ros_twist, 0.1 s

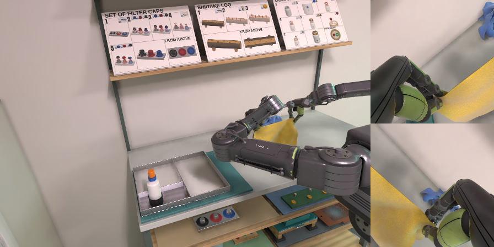R 577 -95 189, 23 0 -97, 94 24 23, 0, tips 13 31 123, 23 45 124, 6 45 124, -10 43 56, -22 42 51. L 574 117 188, 24 1 -97, -97 5 -24, 0, tips 16 -37 124, 24 -48 125, 6 -42 122, -10 -43 56, -22 -42 51. Base. Camera -330 694 699, 88 -23 -41, -28 -95 -9

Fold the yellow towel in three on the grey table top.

right_twist: {linear: {x: -0.102, y: -0.004, z: -0.071}, angular: {x: -0.03, y: 0.19, z: 0.01}}
right_gripper: {position: 0.000}
right_thumb: {thumb_x: 0.000, thumb_y: 0.000, thumb_z: 0.000}
right_index: {index_x: 0.000, index_y: 0.000, index_z: 0.000}
right_middle: {middle_x: 0.000, middle_y: 0.000, middle_z: 0.000}
right_ring: {ring_x: 0.000, ring_y: 0.000, ring_z: 0.000}
right_little: {little_x: 0.000, little_y: 0.000, little_z: 0.000}
left_twist: {linear: {x: -0.101, y: 0.004, z: -0.060}, angular: {x: 0.04, y: 0.14, z: 0.03}}
left_gripper: {position: 0.000}
left_thumb: {thumb_x: 0.000, thumb_y: 0.000, thumb_z: 0.000}
left_index: {index_x: 0.000, index_y: 0.000, index_z: 0.000}
left_middle: {middle_x: 0.000, middle_y: 0.000, middle_z: 0.000}
left_ring: {ring_x: 0.000, ring_y: 0.000, ring_z: 0.000}
left_little: {little_x: 0.000, little_y: 0.000, little_z: 0.000}
cmd_vel: {linear: {x: 0.000, y: 0.000}, angular: {z: 0.00}}
